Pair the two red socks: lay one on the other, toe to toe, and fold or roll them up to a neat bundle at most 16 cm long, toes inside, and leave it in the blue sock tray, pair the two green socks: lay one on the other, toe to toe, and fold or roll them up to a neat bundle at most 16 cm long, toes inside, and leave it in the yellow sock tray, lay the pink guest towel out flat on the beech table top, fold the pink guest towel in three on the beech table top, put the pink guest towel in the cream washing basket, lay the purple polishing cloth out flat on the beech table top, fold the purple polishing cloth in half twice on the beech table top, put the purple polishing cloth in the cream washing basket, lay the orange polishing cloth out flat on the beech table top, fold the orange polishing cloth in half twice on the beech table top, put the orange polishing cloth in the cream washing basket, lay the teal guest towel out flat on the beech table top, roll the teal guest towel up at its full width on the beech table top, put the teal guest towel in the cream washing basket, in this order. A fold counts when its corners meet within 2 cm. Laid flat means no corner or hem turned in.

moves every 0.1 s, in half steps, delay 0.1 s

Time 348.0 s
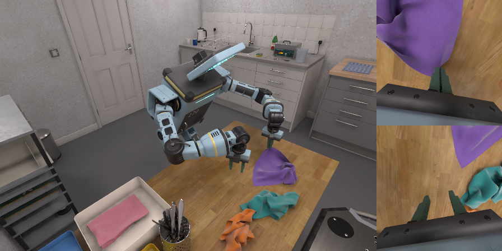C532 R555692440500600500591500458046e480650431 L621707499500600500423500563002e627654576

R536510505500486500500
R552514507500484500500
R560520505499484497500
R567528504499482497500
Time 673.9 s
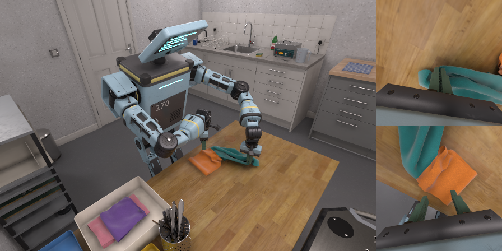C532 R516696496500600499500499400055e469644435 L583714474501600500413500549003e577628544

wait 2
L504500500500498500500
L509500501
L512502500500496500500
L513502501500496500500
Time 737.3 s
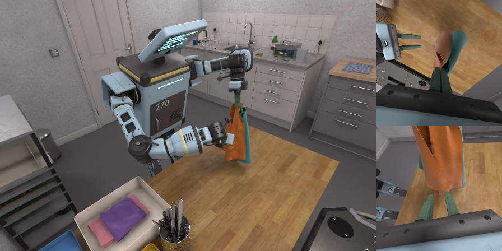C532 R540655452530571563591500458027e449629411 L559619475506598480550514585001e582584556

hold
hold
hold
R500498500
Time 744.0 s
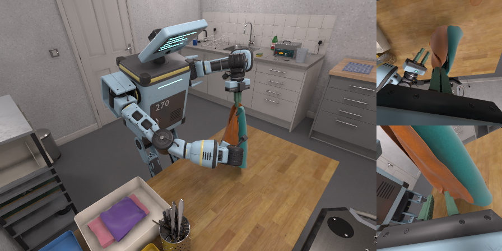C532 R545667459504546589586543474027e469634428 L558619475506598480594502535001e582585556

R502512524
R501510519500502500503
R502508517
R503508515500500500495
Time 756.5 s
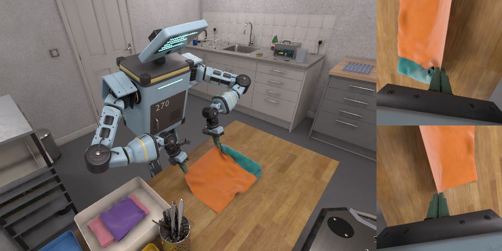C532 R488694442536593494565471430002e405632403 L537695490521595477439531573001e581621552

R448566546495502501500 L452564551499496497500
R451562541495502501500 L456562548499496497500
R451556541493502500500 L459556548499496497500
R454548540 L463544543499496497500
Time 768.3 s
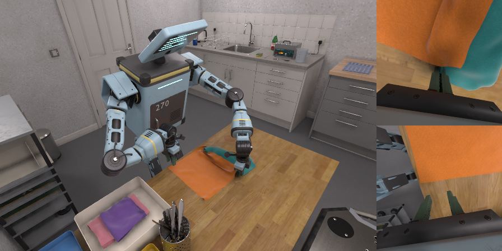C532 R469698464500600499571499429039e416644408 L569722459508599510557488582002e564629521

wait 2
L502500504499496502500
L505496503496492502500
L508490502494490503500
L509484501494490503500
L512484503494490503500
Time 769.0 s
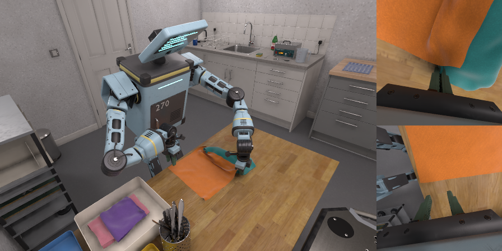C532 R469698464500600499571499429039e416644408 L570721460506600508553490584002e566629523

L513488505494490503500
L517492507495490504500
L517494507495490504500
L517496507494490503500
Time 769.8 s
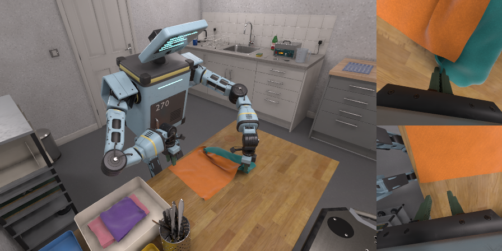C532 R469698464500600499571499429039e416644408 L576718462501600500542499591002e571627531

hold
hold
L510500510500492500500
L522498522500482500500
L527498529500478500500
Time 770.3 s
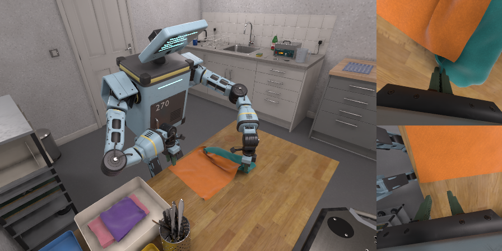C532 R469698464500600499571499429039e416644408 L577718463501600500540499592002e571627531

L527498534500478500500e518490529
L527498537500478500500
L530498540500476500500
L530498545500478500500
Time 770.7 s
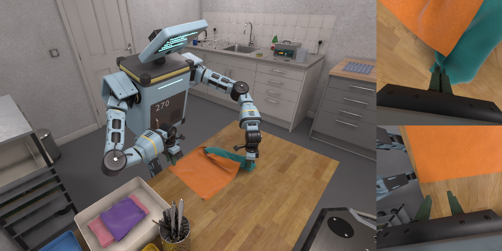C532 R469698464500600499571499429039e416644408 L583717470501600500525499597002e575626537

L529498549500478500500
L527496553500478500500
L525496556500478500500e518486549
L524496558500478500500
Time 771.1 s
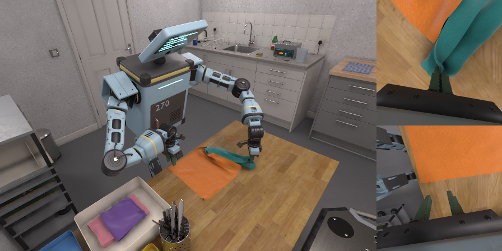C532 R469698464500600499571499429039e416644408 L589717480501600500508500600002e579624547

L521496560500478500500
L519500564500478500500
L516502565500478500500
L513500565499478502500
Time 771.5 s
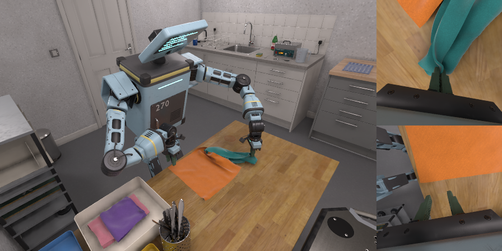C532 R469698464500600499571499429039e416644408 L593716493501600500492500600002e582622559

L510498566499478502500
L508498567500478500500e503484555
L505498568502478501500
L502498564502478501500
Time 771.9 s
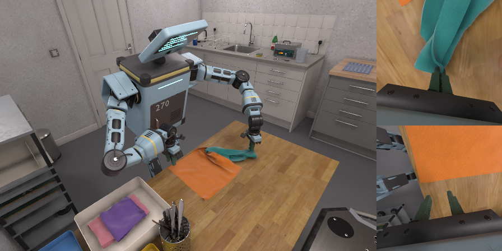C532 R469698464500600499571499429039e416644408 L596716507501600500477501597002e583620572

L496500562500478500500
L494498559500478500500
L492498558500478500500
L490498554500478500500
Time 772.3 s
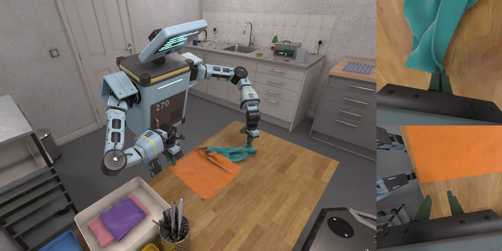C532 R469698464500600499571499429039e416644408 L595715521501600500461500592002e582617584

L491498552500476500500
L488496549502476501500
L488496544502478501500
L488498541500478500500
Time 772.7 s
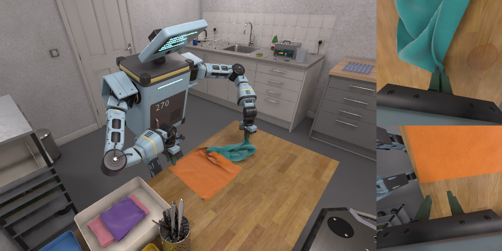C532 R469698464500600499571499429039e416644408 L594715531501600500448501585002e580616594

L489500535500480500500
L492500521500488500500
hold
L500500500500498500500
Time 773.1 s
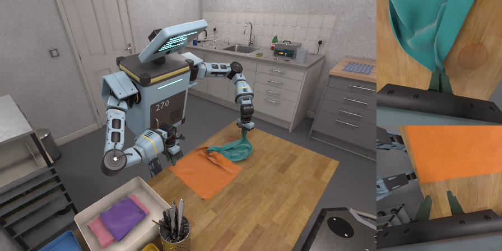C532 R469698464500600499571499429039e416644408 L591714539501600500436500577002e577615601

hold
hold
hold
L502500497 B499500500
L504500493 B497500500
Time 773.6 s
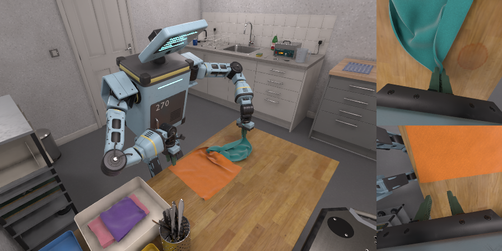C532 R469698464500600499571499429039e416644408 L591714539501600500435500576002e577614601

L505500491 B495501500
L509498489 B493501500
L511500485 B491501501
L513500482 B489502501
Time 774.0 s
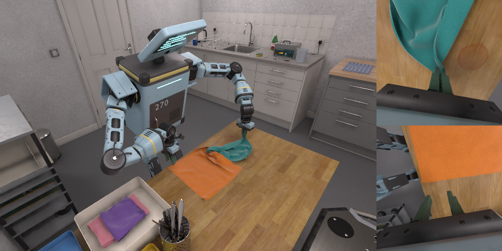C532 R467698466500600499571499429039e415644410 L591714539501600500435500576002e577615601

L515500478 B488502501
L516498477e511498474 B486502500
Re502494497 L518500476 B485502500
L518500473 B485503500
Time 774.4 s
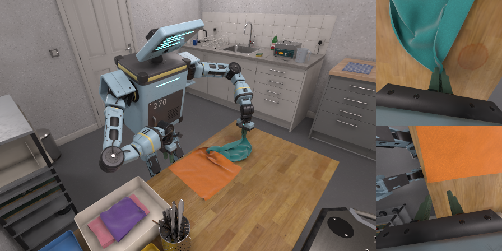C532 R464698470500600499571499429039e412644414 L591714539501600500435500576002e575615601

L518498473 B485503501
L518502473 B484503501
L520500473500500500500 B484502501
L518500473 B485502501
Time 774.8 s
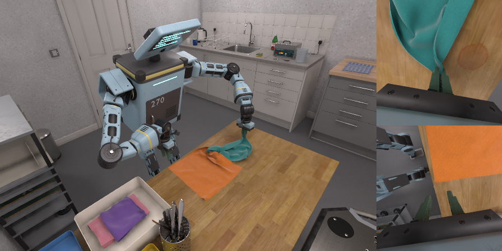C532 R460698476500600499571499429039e409643419 L591714539501600500435500576002e573616601

L515500474 B485502501
L517500475 B486502500
L516500479 B487502500
L513500482 B489502500
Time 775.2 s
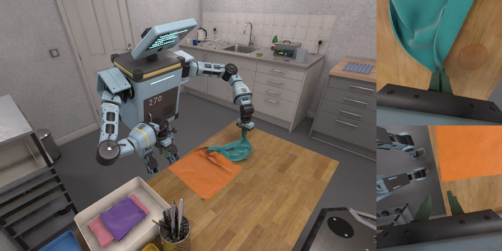C532 R457698481500600499571499430039e405643424 L591714539501600500435500576002e570617600

L512500484 B491502501
L511500485 B493502501
L508500491 B494501500
L504500493500500500500
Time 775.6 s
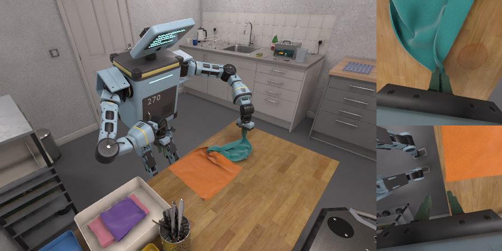C532 R455698484500600499571499430039e403643427 L591714539501600500435500576002e568618601

B498500500
hold
hold
hold
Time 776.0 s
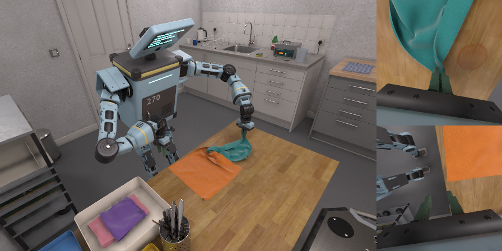C532 R454698485500600499571499430039e402643428 L591714539501600500435500576002e567618600

L496500514502494501500
L493498528503490502500
L488498537503490502500
L482498538503488502500
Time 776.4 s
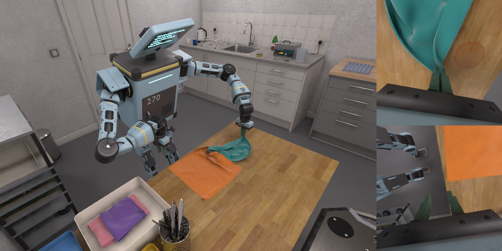C532 R454698485500600499571499430039e402643428 L590714543500600502432499573002e567618603

L478498543505488503500
L475498543505490503500
L470496545505490503500
L464496546505488503500
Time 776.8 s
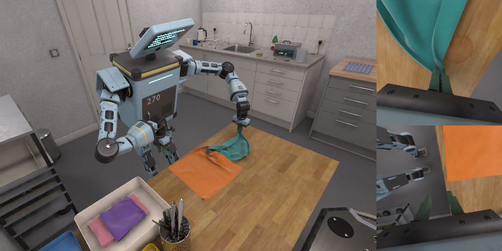C532 R454698485500600499571499430039e402643428 L585714552498600505427495568002e566617610

L460494549505488503500
L456494548505488503500
L454494547505488503500
L452496546504488505500e487486539
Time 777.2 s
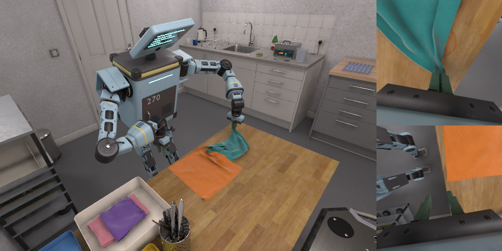C532 R454698485500600499571499430039e402643428 L576712562496600508421492561002e563615619

L448496546502488504500
L444494541503488502500
L442494540505490503500
L443494539505490503500
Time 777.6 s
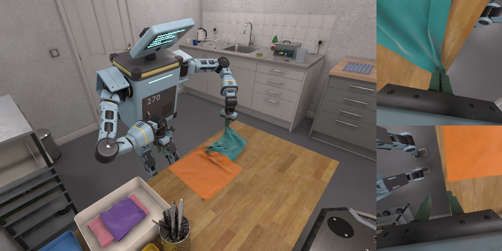C532 R454698485500600499571499430039e402643428 L564711572493599510417489554002e560612628

L441496535505488503500
L438496531505488503500
L437496528505488503500
L438496524505490503500
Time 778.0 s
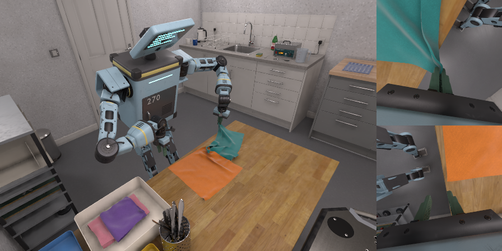C532 R454698485500600499571499430039e402643428 L551710579491599513413486547002e556611635

L438496520504490505500
L440494516504488505500
L441494514505488503500
L445496512503488502500
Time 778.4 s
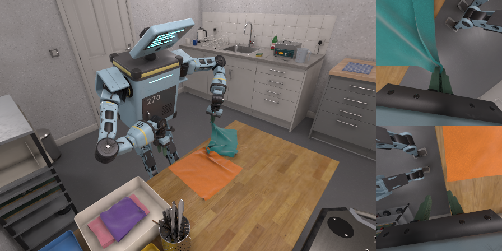C532 R454698485500600499571499430039e402643428 L538709583487598515410482539002e554611638

L447496508503488502500
L446496506505490503500
L447496504505490503500
L452498502505488503500
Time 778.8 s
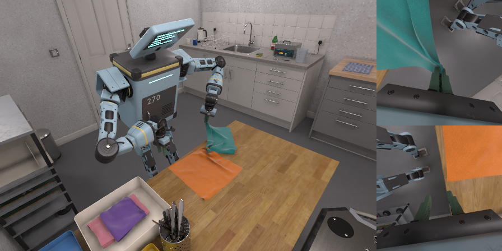C532 R454698485500600499571499430039e402643428 L526708585485597517407480532002e554612638

L458498501504488505500e508504486
L463496500502490504500
L479496500502494501500
hold
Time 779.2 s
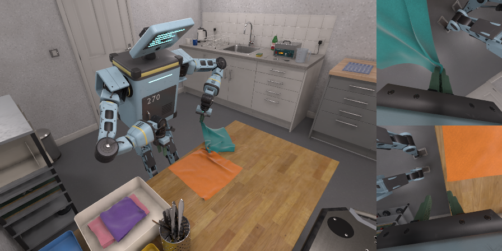C532 R454698485500600499571499430039e402642428 L518707585481597518406477524002e555614635

hold
hold
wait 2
R515500506501502498497
R531500511501506498494
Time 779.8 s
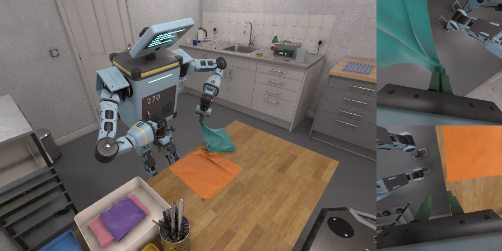C532 R454698485500600499571499430039e402643428 L518707585481597518405477524002e555614635

R539500516504506498500
R544502521504506498497
R549502524502506497500
R552500526502506497496
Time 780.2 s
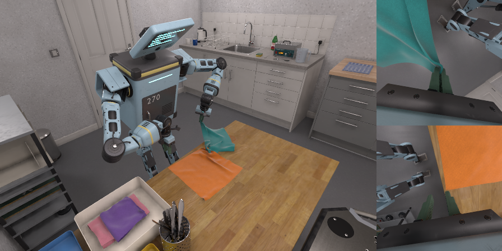C532 R463698489502600501568499426030e409645431 L518707585481597518405477524002e555614635

R556502528502506497500
R559506530504508498497
R563508532504508498500
R564508533502506497497
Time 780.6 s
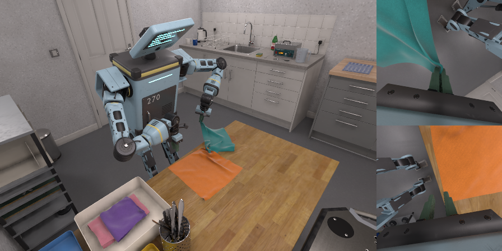C532 R474699494504600502564499423023e420648436 L518707585482597518405477524002e555614635

R565508535502506497500
R564508537502506497497
R563510539502506497500
R562514540502506497497
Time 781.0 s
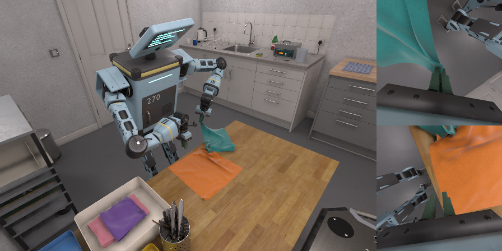C532 R489701502506600504560500420017e431651443 L518707585482597518405477524002e555614635

R559516538504506498500
R557518537504506498497e543506537
R553518535503506495500
R548518532502508497500
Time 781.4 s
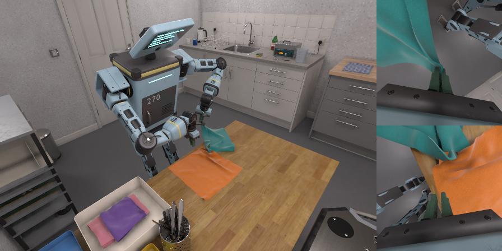C532 R502705511507600506557501417011e442653452 L518707585481597518405477524002e555614635

R541516528502508497500
R535518527502506497497
R530518524503506495500
R526518519502506497500
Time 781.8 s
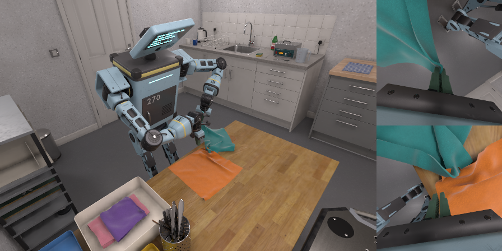C532 R510708517510599507552501415005e448655460 L518707585482597518405477524002e555614635

R515512511
hold
R500500500501500498500
hold
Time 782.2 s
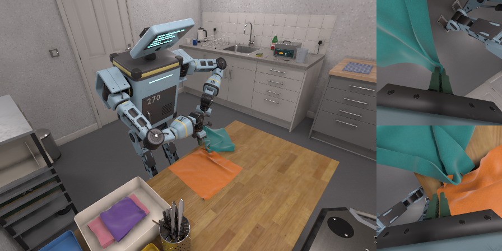C532 R513711519511599507550501414005e449656464 L518707585481597518405477524002e555614635

hold
R501490491497484501506
R499484481495470501514 L502502501
R501482470493464500500 L502502501
